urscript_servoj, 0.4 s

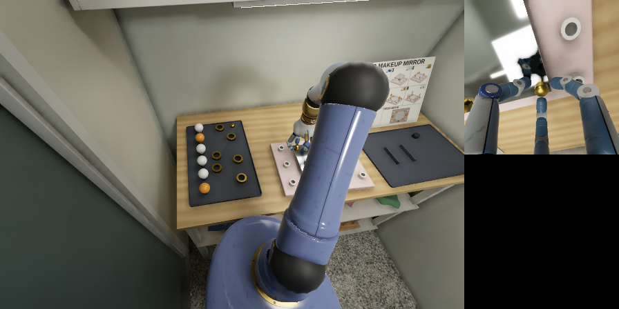R joints 26 35 0 98 0 47 -67, 495 -211 62, 0 0 -100, 75 66 0, 34, tips 0 -26 147, 21 12 147, -21 12 147. Torso joints 531. Base. Camera 13 140 707, 59 -9 -80, -15 -99 0
servoj([0.4560, 0.6039, 0.0045, 1.7155, -0.0029, 0.8203, -1.1674])
rq_move(194)
set_thumb([0.000, -0.026, 0.147])
set_index([0.021, 0.012, 0.147])
set_middle([-0.021, 0.012, 0.147])
set_torso([0.531])
set_base([0.000, 0.000, 0.0000])

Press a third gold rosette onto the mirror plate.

servoj([0.4251, 0.5871, 0.0092, 1.6709, -0.0042, 0.8804, -1.1317])
rq_move(197)
set_thumb([0.000, -0.025, 0.147])
